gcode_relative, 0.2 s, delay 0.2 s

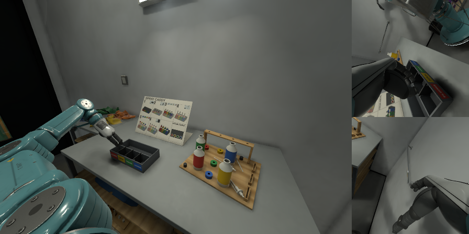R 332 -413 311, 0 0 -100, 100 0 0, 96, tips 15 -12 123, 21 106 124, 4 106 125. L 223 678 111, 35 14 -93, -38 92 -1, 17, tips 15 -31 125, 21 -62 125, 4 -63 125. Base. Head 55 21. Camera 178 76 453, 53 77 -35, 82 -57 0

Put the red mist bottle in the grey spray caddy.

T2 G91 G1 X-0.1 Y0.1 Z0.3 A-0.1 B0.1 C0.0 S17.1
